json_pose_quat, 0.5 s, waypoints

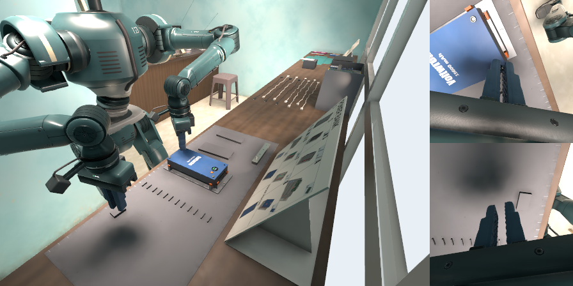R 391 -301 74, 0 0 -100, -97 -25 0, 12. L 348 -10 59, 0 0 -100, -77 64 0, 5. Base. Camera 754 -465 462, -43 72 -54, 85 52 2
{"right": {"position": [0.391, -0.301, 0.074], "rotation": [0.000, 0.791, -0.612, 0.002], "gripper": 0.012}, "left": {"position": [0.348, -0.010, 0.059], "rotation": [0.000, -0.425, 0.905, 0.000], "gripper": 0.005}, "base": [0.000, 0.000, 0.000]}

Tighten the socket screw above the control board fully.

{"left": {"position": [0.348, -0.009, 0.059], "rotation": [0.000, -0.028, 1.000, 0.000], "gripper": 0.000}}
